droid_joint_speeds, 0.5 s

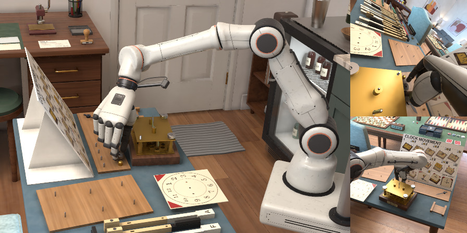R joints -8 28 84 20 78 -118, 636 230 35, 0 3 -100, 5 100 3, 17, tips 21 39 176, 22 94 178, 9 62 105, -14 57 94, -30 55 84. Torso joints 345. Base. Camera 70 1614 913, 25 -86 -45, -95 -31 7

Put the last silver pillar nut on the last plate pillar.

[0.00, 0.01, 0.01, 0.02, -0.02, -0.01, 0.92, 0.000, 0.009, 0.000, 0.001, -0.013, 0.001, 0.000, 0.000, 0.000, 0.000, 0.000, 0.000, 0.000, 0.000, 0.000, 0.000, 0.000, 0.000, 0.000]
